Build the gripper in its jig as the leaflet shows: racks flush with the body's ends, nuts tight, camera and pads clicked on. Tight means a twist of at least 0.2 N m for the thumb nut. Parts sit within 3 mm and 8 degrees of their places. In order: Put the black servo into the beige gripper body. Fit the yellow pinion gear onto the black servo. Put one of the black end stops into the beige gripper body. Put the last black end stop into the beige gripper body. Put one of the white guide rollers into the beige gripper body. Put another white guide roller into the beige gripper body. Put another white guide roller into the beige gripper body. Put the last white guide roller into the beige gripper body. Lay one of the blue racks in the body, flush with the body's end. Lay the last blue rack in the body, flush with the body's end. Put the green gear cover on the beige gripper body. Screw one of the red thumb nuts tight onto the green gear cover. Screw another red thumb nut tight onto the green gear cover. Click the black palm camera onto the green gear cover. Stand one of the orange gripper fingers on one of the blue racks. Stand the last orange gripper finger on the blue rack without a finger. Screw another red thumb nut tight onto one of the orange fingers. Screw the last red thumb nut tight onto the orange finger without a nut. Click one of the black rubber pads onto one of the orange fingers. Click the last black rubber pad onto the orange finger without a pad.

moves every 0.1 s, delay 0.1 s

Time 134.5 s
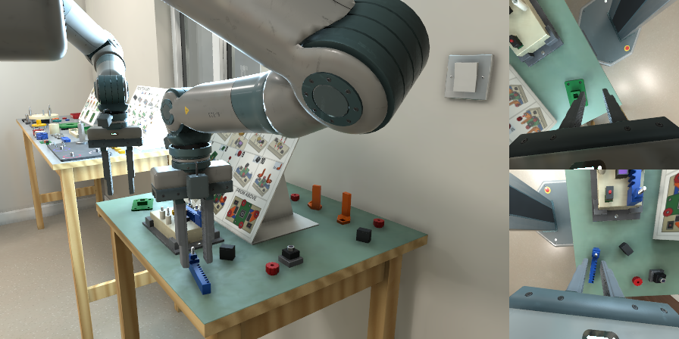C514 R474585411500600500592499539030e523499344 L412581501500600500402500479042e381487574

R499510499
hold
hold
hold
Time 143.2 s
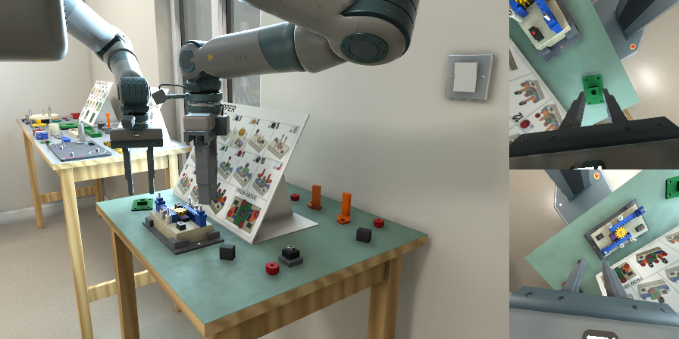C514 R480566437500600501502499600041e537480377 L424583505500600500402500479042e388484574

R545522460499461500500
R545525460500461500500
R545526460500462500500
R542525462500464500500e498478461
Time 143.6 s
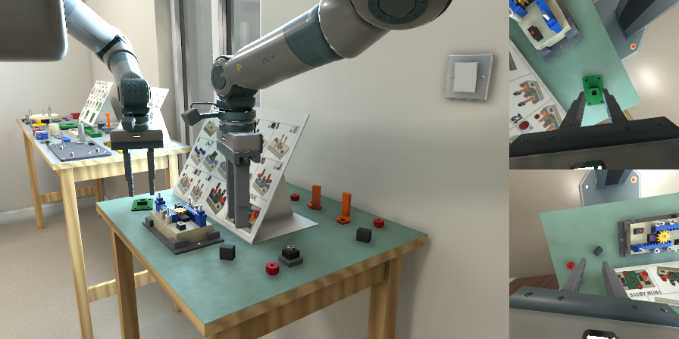C514 R496574424500600500458499591041e538472359 L424583505500600500402500479042e388484574

R537523467500468499500
R529519474500474499500
R519515483500483499500
R510511491500491500500
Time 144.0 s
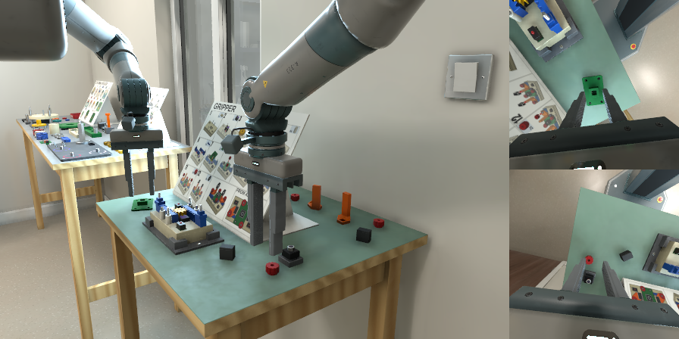C514 R507581415500600501432499573041e537468350 L424583504500600500402500479042e388484574

R503507496
R500504499
hold
hold
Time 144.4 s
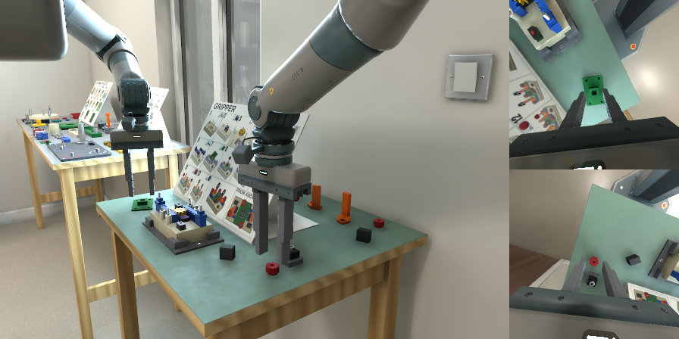C514 R508583414499600501429499571041e537468350 L424583505500600500402500479042e388484574

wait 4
R498499500
hold
hold
hold
L499502500
L499505500
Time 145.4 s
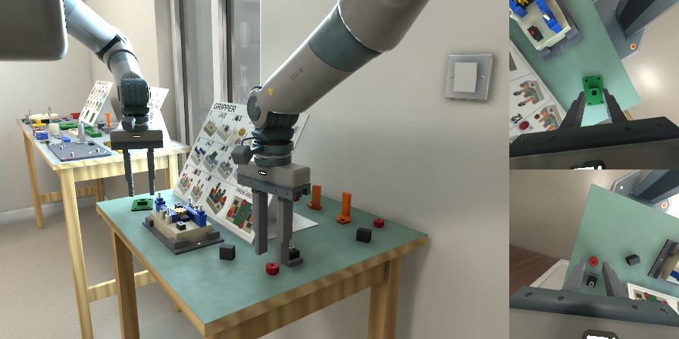C514 R507583414500600501429499571041e537468350 L424583505500600500402500479042e388484574

L499510500
L499514500
L499514500
L499511500
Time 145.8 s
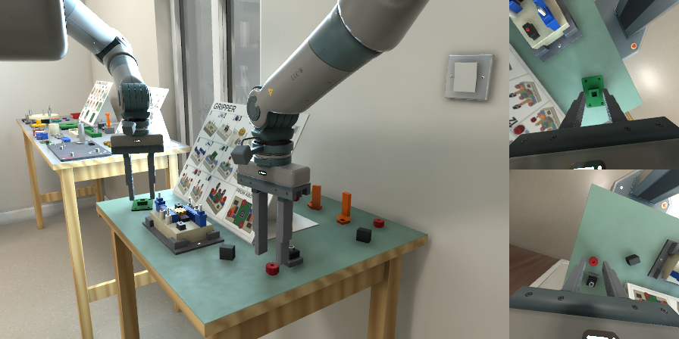C514 R507583414500600501429499571041e537468350 L424587505500600500402500479042e388486573

hold
L499502500500501500477
hold
hold
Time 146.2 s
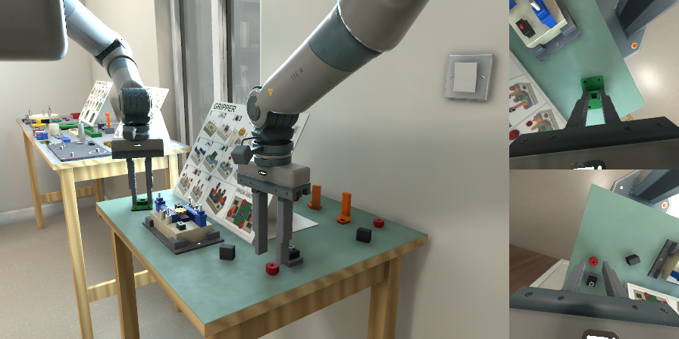C514 R507583414500600501429499571041e537468350 L424589505500600500402500479025e388487573

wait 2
L499497499
L500494499
L501488497500502499500e506493501
L504482493500504500500e513490501
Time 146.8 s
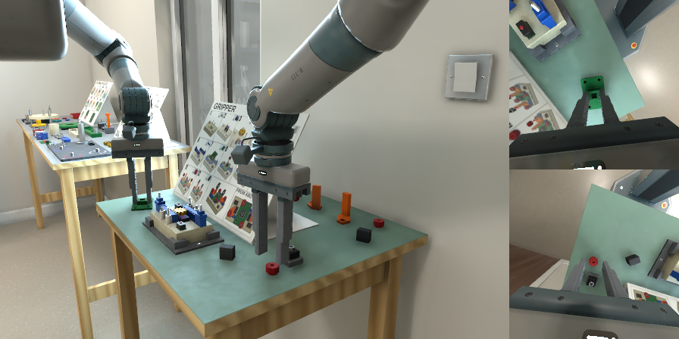C514 R507583414500600501429499571041e537468350 L424588505500600500402500480025e388486573

L509474486500510500500e525487499
R499500500 L515468478500516500500
L521462471501522500500
L525458465500525500500
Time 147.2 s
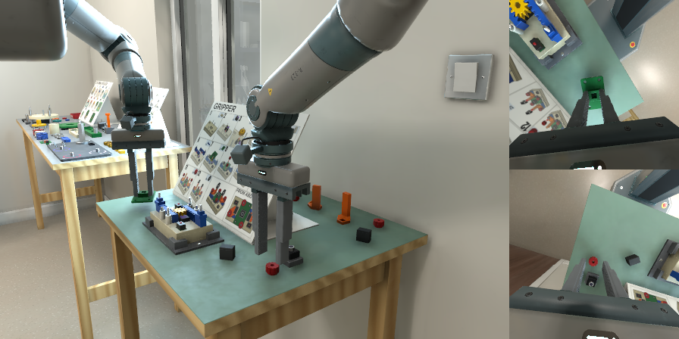C514 R507583414500600501429499571041e537468350 L428580500500600500400500492025e399482572

L527458462500528500500
L528460460500530501500e569474475
L530469457500532501500e571475469
L533479454500534500500e571478462
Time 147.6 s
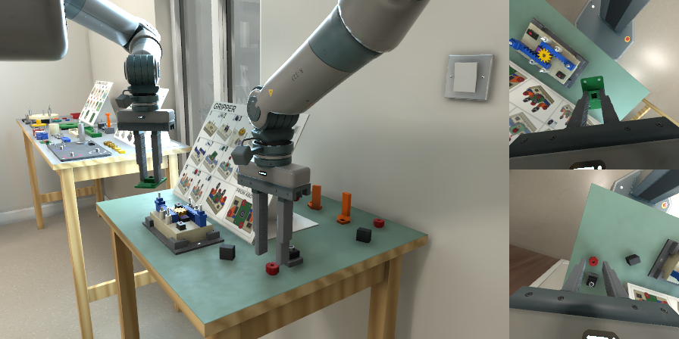C514 R507583414500600501429499571041e537468350 L437566487500600500403500524025e421475565

L535490451500536500500
L535497449500537500500
L534503451500536500500
L531508455499533500500
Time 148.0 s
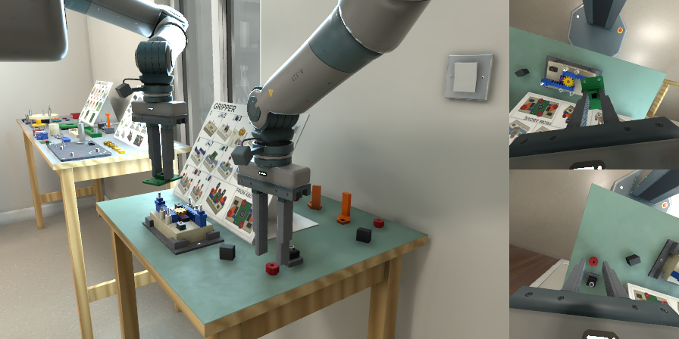C514 R508583414500600501429499571041e537468350 L449563471500600501421499561025e443471549

L525511466499526499500
L517512477499518499500
L509511487499510499500
L503510494
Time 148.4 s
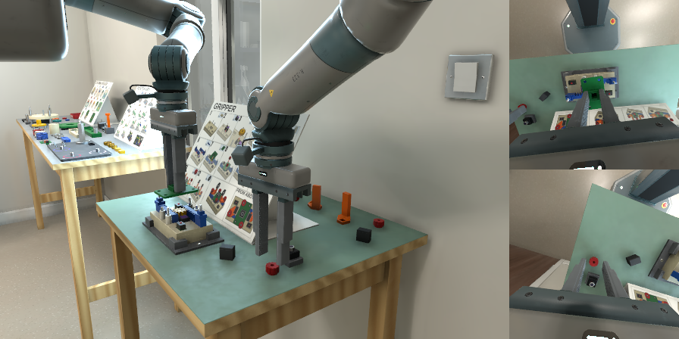C514 R508583414500600501429499571041e537468350 L458567460500600500442500581025e451472539

L500507499
L498504500
L498502500
hold
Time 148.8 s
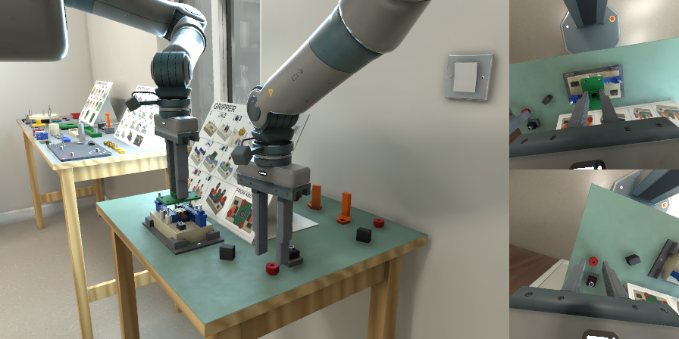C514 R507583414500600501429499571041e537468350 L458569459500600500444500583025e451473539

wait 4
L498499501
hold
L498499501
L498499501
hold
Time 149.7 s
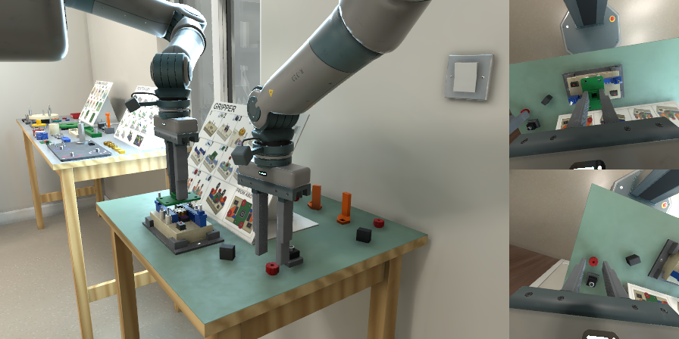C514 R507583414500600501429499571041e537468350 L458569459500600500444500583025e451473539

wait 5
L499500500
L499502501
L499504501501500500500
L499505501
L499505500
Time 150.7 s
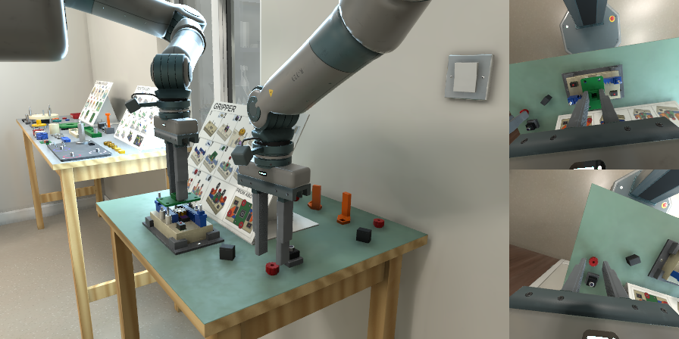C514 R507583414500600501429499571041e537468350 L458570460500600500444500583025e451474538

L499505500
L499505500
L499505500
L499505500
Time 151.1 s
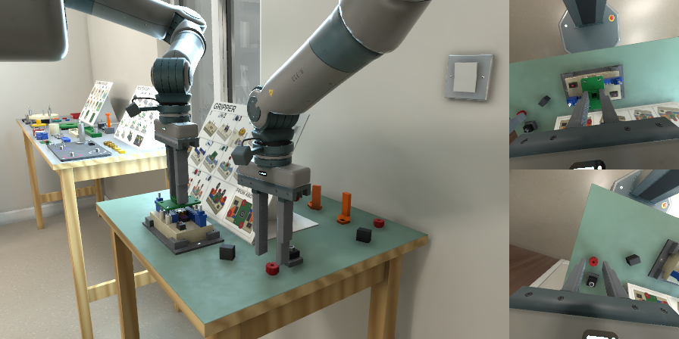C514 R507583414500600501429499571041e537468350 L458572460500600501444499583025e451475538

L498506500
L498506500
L498506500
hold
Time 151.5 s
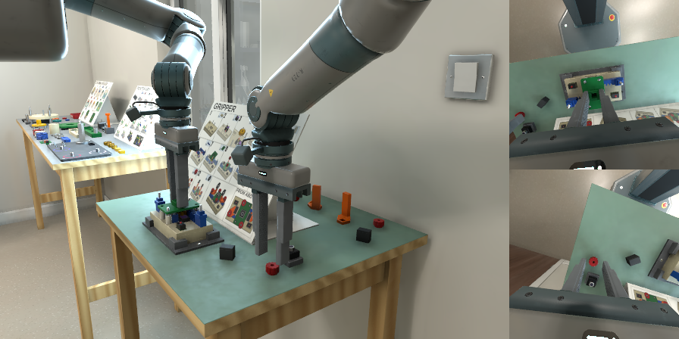C514 R507583414500600501429499571041e537468350 L458574460500600501444500583025e450477538

L499502500
hold
hold
L499500501
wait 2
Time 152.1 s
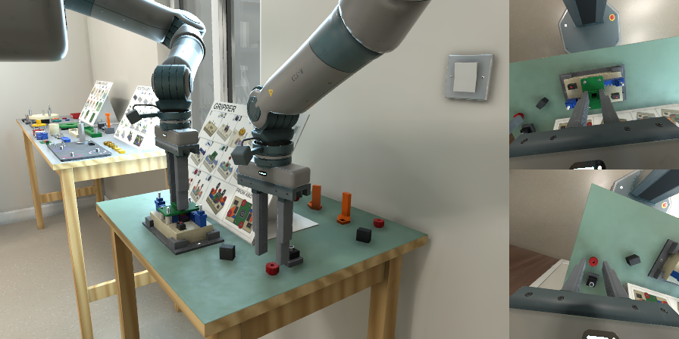C514 R507583414500600501429499571041e537468350 L458575460500600500444500583025e450477538

R499501500 L499500501500500500510
R499504500499500499500 L499500501500500500507
R500508500 L498500500
R500512499 L498499500
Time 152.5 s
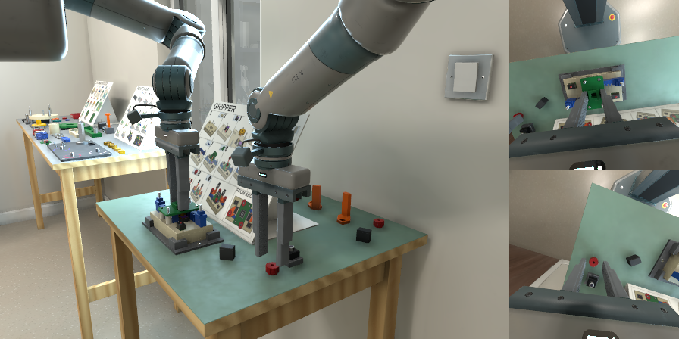C514 R507585414500600500429500571041e537469351 L458575460500600500444500583032e450477538

R500511499 L498496500e502495499
R499509500500499500500 L499493500e503491500
L499487501e502489502
R498502500500500500477 L500482504500499500508e500486506
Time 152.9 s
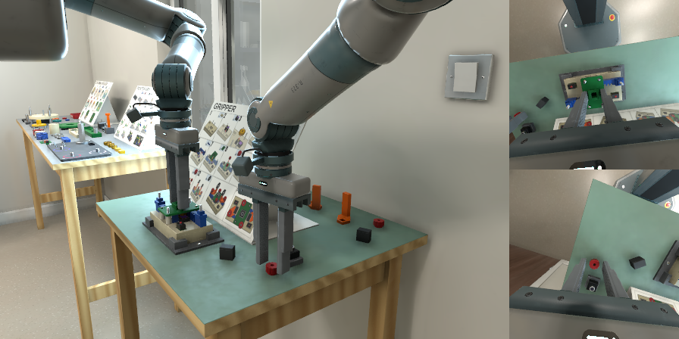C514 R508588414500600500429500570041e537471352 L458574460500600500444500583032e451475538

L503475512500495500500e496481513
L507469520500491499500e492474520
R499499501 L511462531500486500500
L515457539500482500500
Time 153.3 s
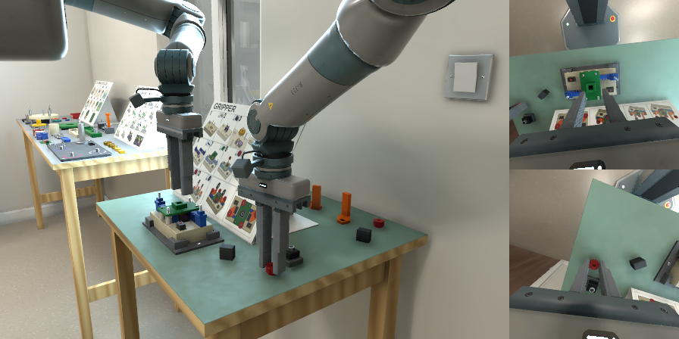C514 R508589414500600500429500571024e537471352 L461564465500600500437500578040e449468544

R499496501 L516454544500480500500
R498493501500499500500 L517452546500479500500
R495487503500496500500 L517452546500479500500
R489481506500491500500e502495503 L518451547500478500500
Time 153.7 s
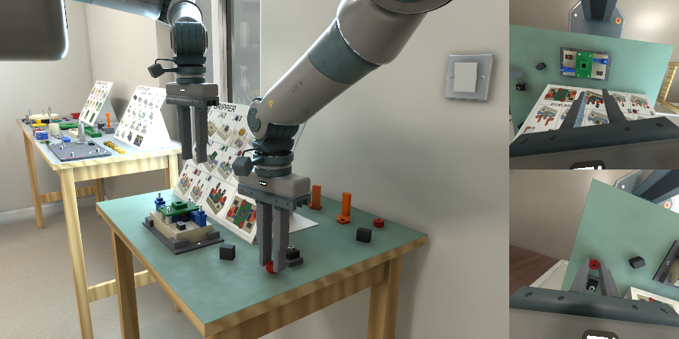C514 R508587414500600500428500570024e537471351 L467549480500600500420500561040e439455556

R479475513500482500500e503498510 L518451547500478500500
R468470521500473500500e505499524 L518451547500478500500
R459468528500465500500e509495541 L517451547500479500500
R453467533500459499500 L517452548500478500500
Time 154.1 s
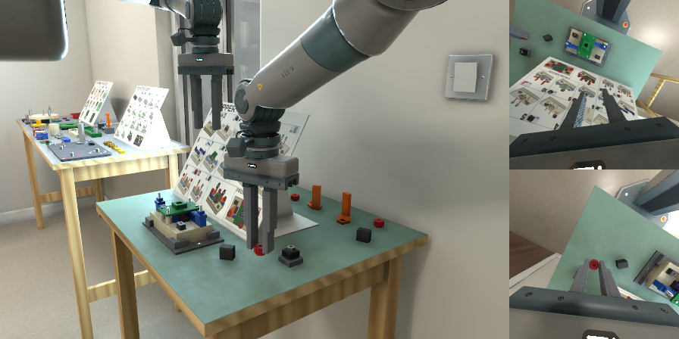C514 R499578420500600500413500548024e538470357 L473533496500600500408500539040e429442564

R449468534499456500500 L518456550500478500500
R447469535499455500500 L519462552501477500500
R447471535499454500500 L521473555501475500500e479484510
R447473535500454500500 L522483558501473500500e480491510
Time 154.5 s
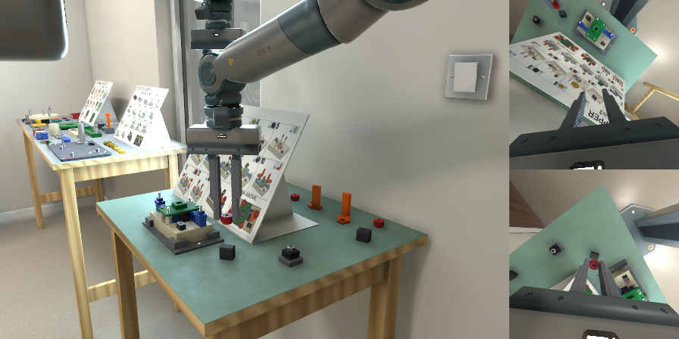C514 R482568432501600500400501499024e541467382 L480520513500600500401500513040e419434569

R447479535500454500500 L524492561500471500500e484497508
R447486535500454500500 L524498563500471499500
R448496534500455500500 L523506560501473499500
R451504532500458501500 L520515554501475500500
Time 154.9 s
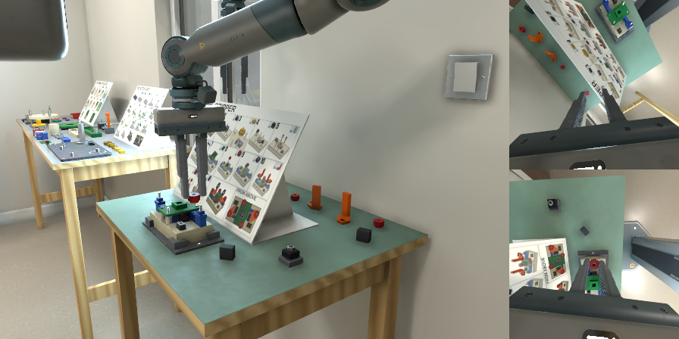C514 R465562444501600500415501448023e536464412 L488519533499600499402499480040e414434572

R459510526500466501500 L517530543501480500500
R470512518500475501500 L513545532501484500500
R483512510500485500500 L511557524501488499500
R492511504 L509562519501490499500e509534496
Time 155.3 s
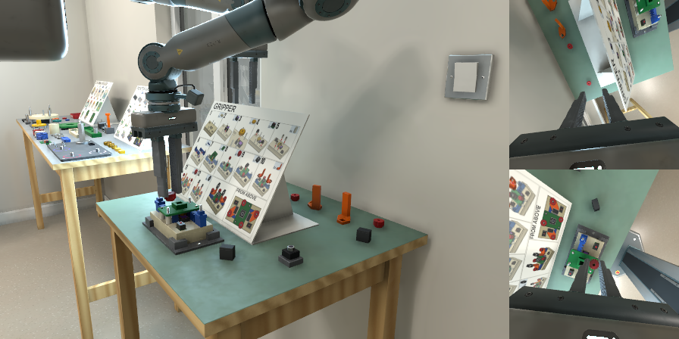C514 R454566452500600500436500423023e528466429 L493531547499600499408499460040e415442572

R497508500501497500500 L508561517501492499500e511534494
R499505499 L506556514501493499500
L505548511501495499500
L503543507501496499500
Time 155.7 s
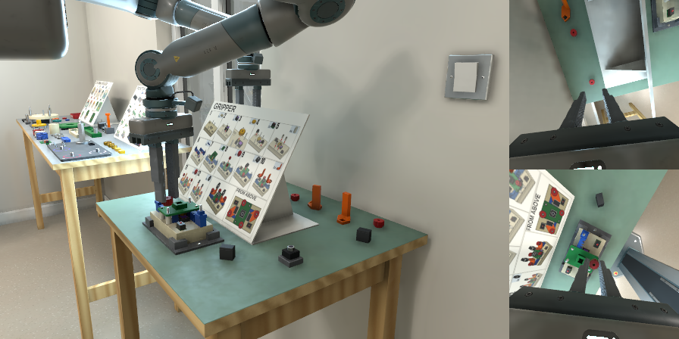C514 R453569452500600500438500421023e527467429 L496550552499600499412499452040e418453571

L502540504
L500542502
L500543500
L500544499
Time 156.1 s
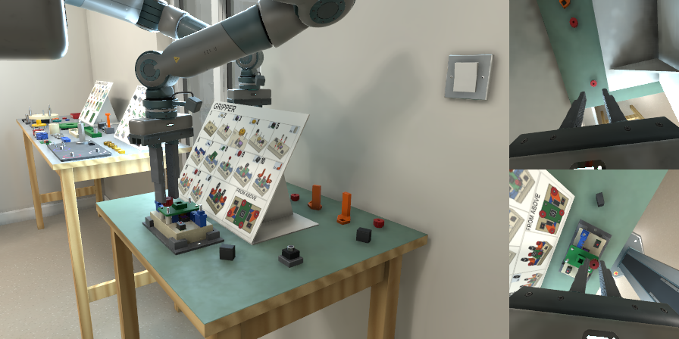C514 R453569452500600500438501421023e527467429 L496565554499600500413499450040e420461568

L500543499
L499541498
L499534498
L499525499
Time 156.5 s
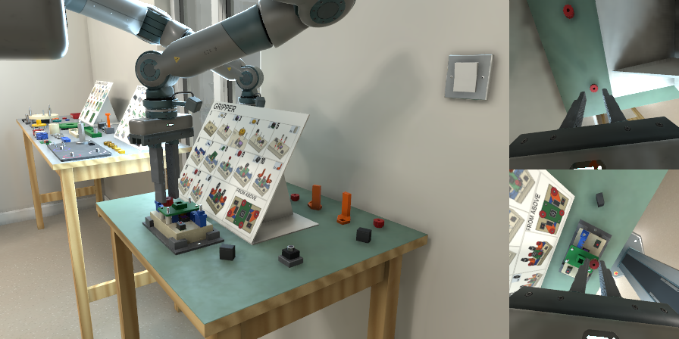C514 R453569452500600500438501421023e527467429 L496579554499600500413499450040e422470565

L499516499
L500508499
hold
L500500499
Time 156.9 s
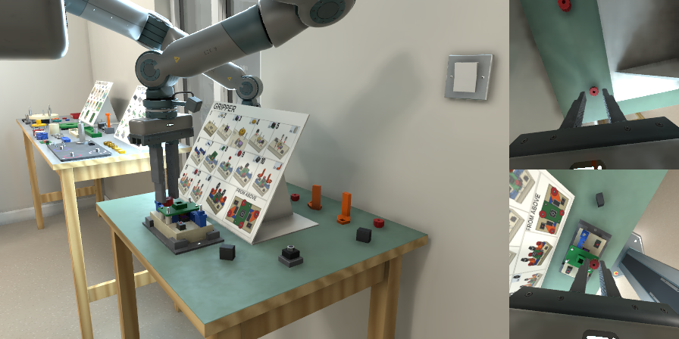C514 R453569452500600500438501421023e527467429 L496583554500600500413500450040e423473564

L499499499500499500500
hold
hold
hold
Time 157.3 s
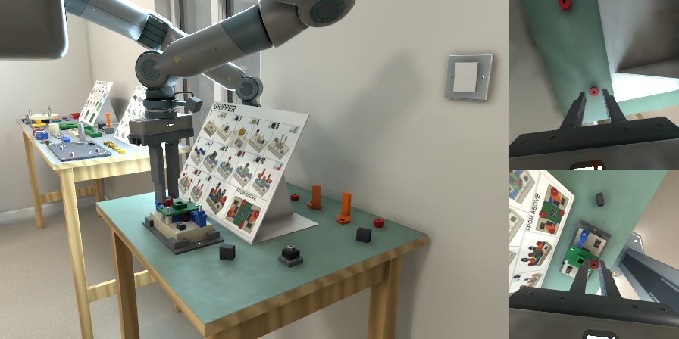C514 R453569452500600500438501421023e527467429 L496583554500600500414500449040e423473564

hold
L500499498
R500500498 L500498497
R500500497
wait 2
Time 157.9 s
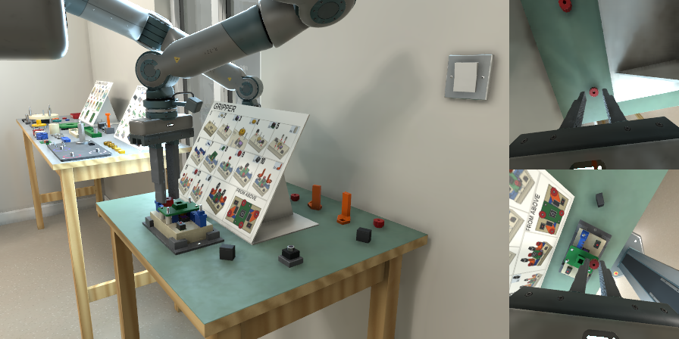C514 R453569452500600500438501421023e527467429 L496583554500600500414500449040e423473564

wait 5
R499500499
R499502498500499500500
R499504498500498501500
R499505498
